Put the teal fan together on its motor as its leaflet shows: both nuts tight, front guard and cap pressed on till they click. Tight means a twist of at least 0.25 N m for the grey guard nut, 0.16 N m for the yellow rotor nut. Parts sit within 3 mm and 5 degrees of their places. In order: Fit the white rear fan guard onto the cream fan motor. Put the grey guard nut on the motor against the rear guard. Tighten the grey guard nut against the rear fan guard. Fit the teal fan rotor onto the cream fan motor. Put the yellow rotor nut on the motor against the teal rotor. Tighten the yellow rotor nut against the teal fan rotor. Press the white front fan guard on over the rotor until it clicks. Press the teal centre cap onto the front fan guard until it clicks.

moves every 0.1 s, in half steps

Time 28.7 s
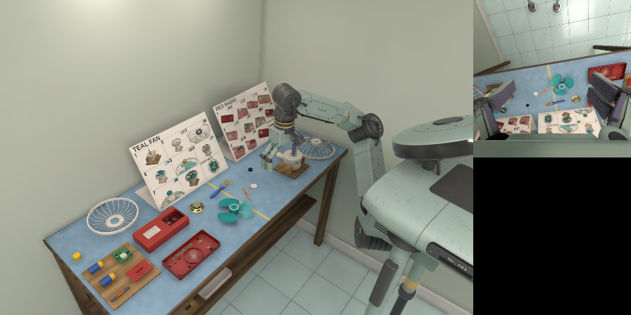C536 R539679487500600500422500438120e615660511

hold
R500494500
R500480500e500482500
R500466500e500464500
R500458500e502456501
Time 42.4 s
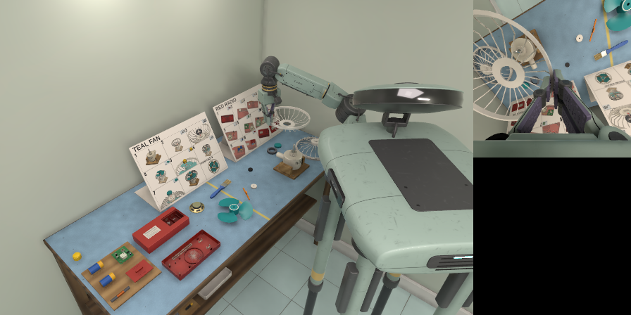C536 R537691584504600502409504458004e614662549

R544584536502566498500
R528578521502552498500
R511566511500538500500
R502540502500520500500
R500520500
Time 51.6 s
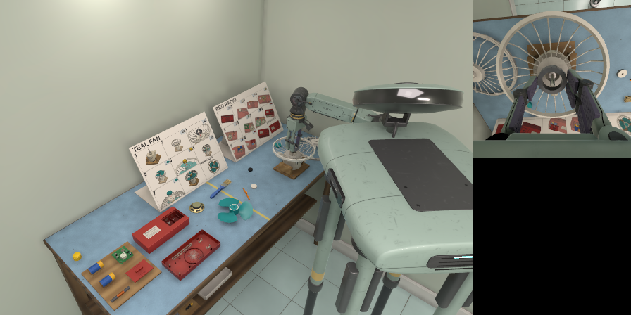C536 R569728589500600500428500431052e647681545

R500544498
R500530500
R500516500
hold
hold
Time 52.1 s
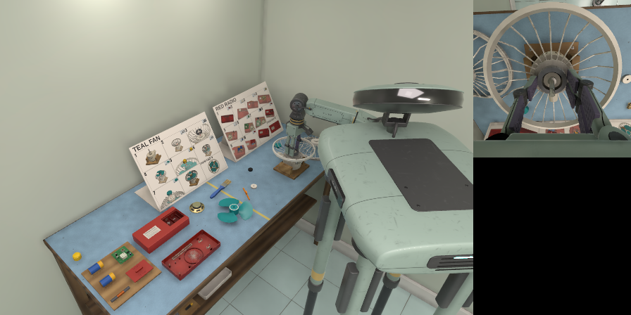C536 R569734589499600500431500428052e648685546

R500504500498544500500
R500504500498588500500
R500504500500606500500
R500504500500610500500
R502504500500608500500
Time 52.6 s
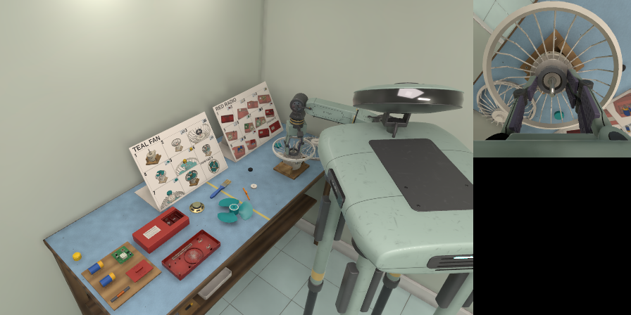C536 R569735589500600500400500501052e648681545

R502502500498610500500
R502502498498608500490
R502502498500606500500e495472494
R502502498500606500500
R500502498500608500500
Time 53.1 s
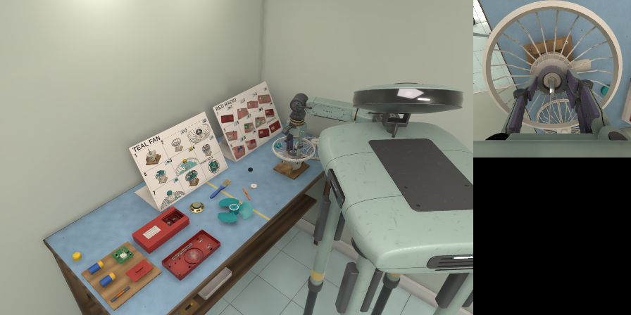C536 R569735589500600500447500585052e648675543

R500502498500606500500
R500502498500608500500
R500502498498608500500
R500502498498606500500e500500500
R500502496500606500500
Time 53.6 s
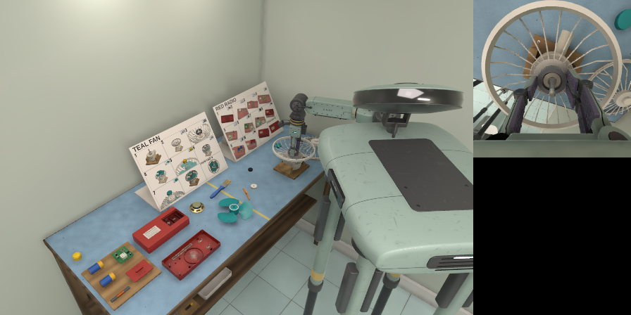C536 R570735589500600500544500590052e647670542

R500502496500608500500e502508502
R500502496498606500500e500512504
R498502498498608500500
R498502498498606500500e498500502
R498502498498606500500e502510504
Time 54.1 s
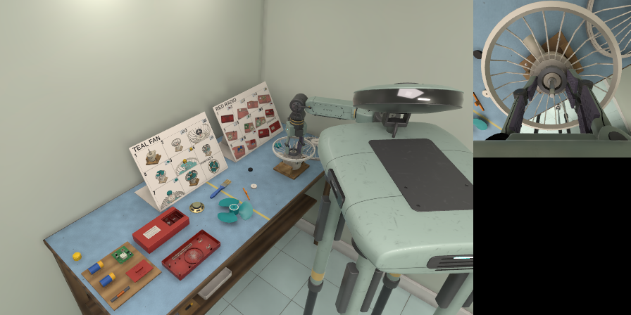C536 R569735589500600500599500512052e647670542

R498502498498608500500
R498502498498606500500e500502500
R498502498500606500500e502510502
R498502498500606502500
R498502498498608502500e502500500
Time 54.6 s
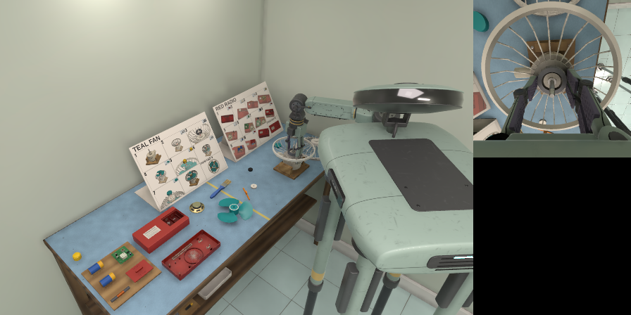C536 R569735589500600500564500423052e647670542

R498502500498608502500e500510504
R498502500500608502500
R500502500500600500500
R500502500500562500500
hold
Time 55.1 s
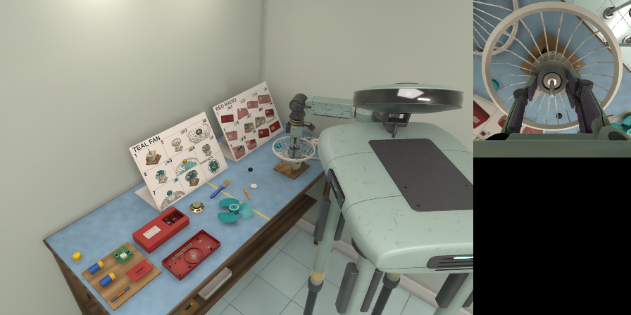C536 R569735589500600500491500400052e646668542

R500502498500504500500
hold
hold
R500502498500454500515
R500502498500410500510
